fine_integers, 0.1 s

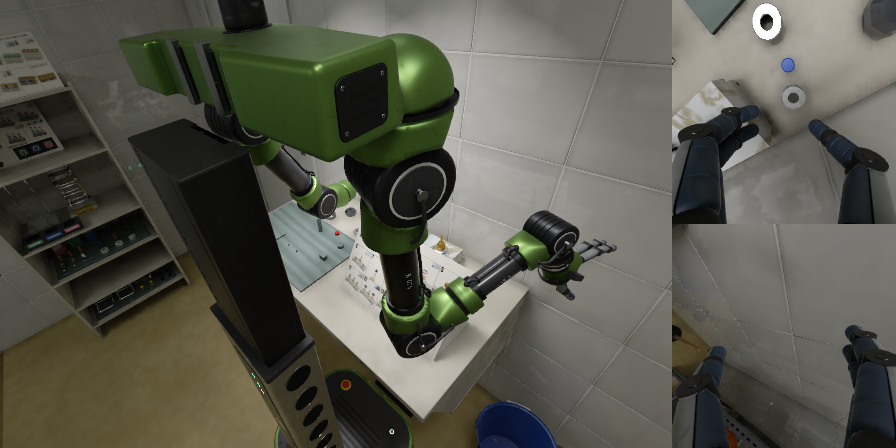R 539 -436 294, 78 -37 -50, 51 -9 86, 126, tips 0 -75 146, 12 74 147, -12 74 147. L 629 313 105, -6 -6 -100, 67 74 -9, 54, tips 0 36 145, 12 -35 146, -12 -35 146. Base. Camera -224 -472 939, 48 63 -61, 73 -67 -12
53898,-43562,29434,17364,12765,5887,12610,0,-7489,14557,1152,7372,14670,-1151,7372,14670,62945,31318,10531,-11135,-28955,1299,5387,0,3602,14517,1152,-3470,14633,-1151,-3520,14605,0,0,0

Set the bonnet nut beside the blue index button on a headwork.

53916,-43558,29424,17367,12761,5885,12610,0,-7483,14560,1151,7360,14675,-1152,7360,14675,63065,32785,5235,-11100,-29030,1220,5418,0,3542,14535,1151,-3560,14625,-1151,-3542,14596,-3,0,-1
